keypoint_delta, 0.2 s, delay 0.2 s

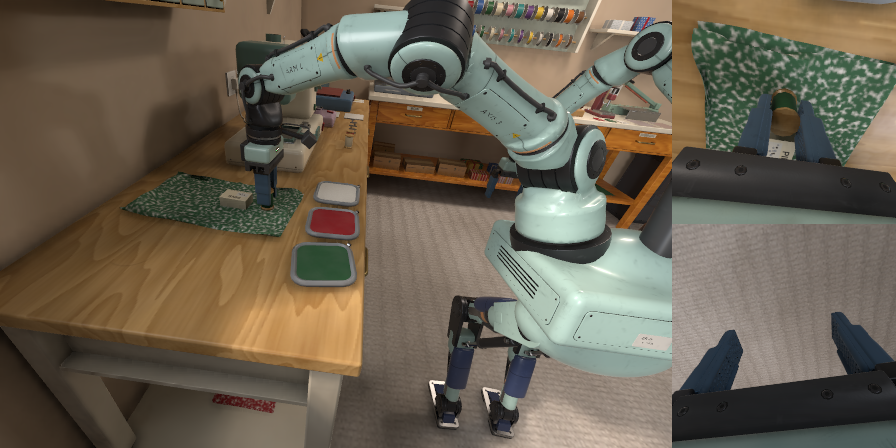R 612 433 918, 0 100 0, -100 0 9, 94. L -123 325 592, 0 100 0, -16 0 -99, 28. Camera 1118, 5 55 84, 100 -9 0

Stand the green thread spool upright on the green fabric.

R500500500 L500500500497500478503500522
